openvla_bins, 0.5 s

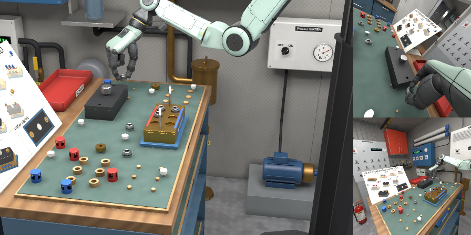R -186 -149 1801, -3 91 42, -84 21 -50, 9, tips 19 36 149, 21 76 150, 8 52 81, -13 49 72. Base. Camera 720, 1 -90 -43

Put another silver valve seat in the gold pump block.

155 135 40 128 128 128 0 128 128 128 128 128 128 128 129 125 128 129 125 128 128 128
